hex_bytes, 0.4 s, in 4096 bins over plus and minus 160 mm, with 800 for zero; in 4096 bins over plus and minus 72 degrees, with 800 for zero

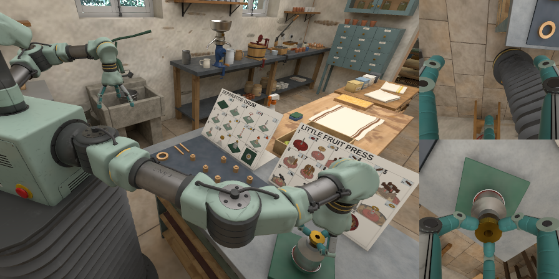R 319 544 336, 0 100 1, 80 0 -60, 32, tips 0 -25 132, 20 12 131, -21 12 131. L -431 424 950, 0 100 0, 96 0 -28, 142, tips 0 82 147, 71 -41 147, -71 -41 147. Base. Camera 1550, 2 55 83, 100 -4 0

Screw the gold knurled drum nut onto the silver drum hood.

8017F880E7FD7FF972DFD800800800800800800800800800800800800800800800000800800800800800800800800800800800800
